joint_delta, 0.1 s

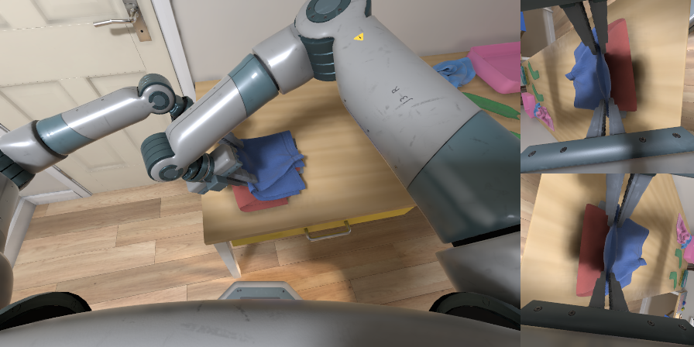R joints 95 -14 -116 105 88 -101 98, 447 29 831, 29 -55 -78, 24 -75 62, 8. L joints 59 43 -68 112 83 -61 -105, 568 70 833, 8 -62 -78, -24 75 -62, 7. Torso joints 652. Base. Head 0 57. Camera 126 2 1364, 54 0 -84, 0 -100 0

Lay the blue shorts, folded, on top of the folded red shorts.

R483458482454507481496496 L464529512502516544452497 B500500500
